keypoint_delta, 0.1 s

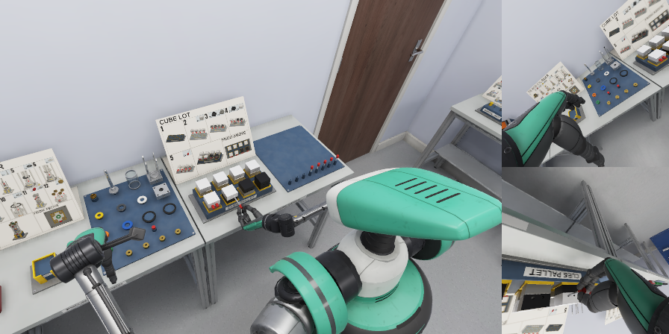R 25 946 673, -60 -1 80, -42 86 -30, 2, tips 15 37 124, 24 52 125, 6 56 125, -10 43 56, -22 41 51. L -310 684 324, 0 100 -1, 51 -1 -86, 96, tips 15 12 123, 21 -106 124, 4 -106 125, -13 -107 122, -28 -104 102. Base. Camera 1017, 4 72 69, 100 -6 0

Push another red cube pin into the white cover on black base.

R499500504498505499502497501t500510497i499495498m500493497r500499500l501499501 L500500500
